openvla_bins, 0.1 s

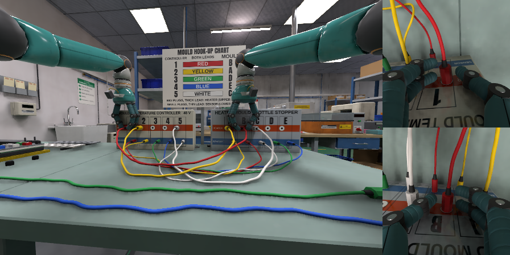R 195 -5 484, 1 99 13, -100 1 -5, 26, tips 0 -22 146, 12 21 147, -12 21 146. L -269 -8 524, 0 99 13, -97 -3 23, 26, tips 0 22 146, 12 -21 147, -12 -21 147. Base. Camera 123, 0 -100 -5

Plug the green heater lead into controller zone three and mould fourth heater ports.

128 125 126 128 128 128 54 128 128 128 128 128 128 128 128 128 128 125 126 128 128 128 53 128 128 128 128 128 128 128 128 128 128 128 128
